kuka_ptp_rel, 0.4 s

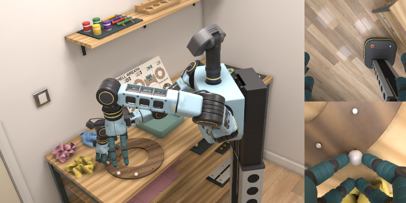R joints 47 -1 -23 46 12 -85 -53, 611 -149 52, 13 -5 -99, 34 94 0, 14, tips 19 -15 131, 19 16 132, -19 7 130, -19 -7 130. L joints -17 141 28 76 -43 102 -78, 452 358 524, 0 0 -100, 0 -100 0, 112, tips 19 66 131, 19 -66 131, -19 -66 131, -19 66 131. Torso joints 772. Base. Camera 343 1248 1242, -2 -85 -53, -99 8 -10

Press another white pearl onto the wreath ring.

R: PTP_REL {A1 0.13, A2 -0.29, A3 -0.08, A4 -2.16, A5 -0.07, A6 1.93, A7 -0.17}
R: GRIP(0.2)
